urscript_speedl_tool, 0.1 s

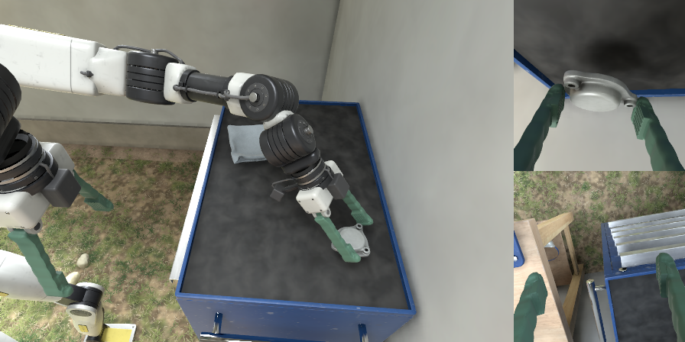R -262 402 222, 0 100 0, 7 0 100, 124. L 200 530 306, 59 74 -32, 48 0 88, 78. Camera 599, 0 74 67, 100 0 0

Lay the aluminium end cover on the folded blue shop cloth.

speedl(in_tool([0.000, -0.001, 0.000, 0.00, 0.00, 0.00]), a=5) # right
rq_move(0) # right
speedl(in_tool([0.118, 0.103, -0.125, 0.00, 0.00, 0.00]), a=5) # left
rq_move(119) # left
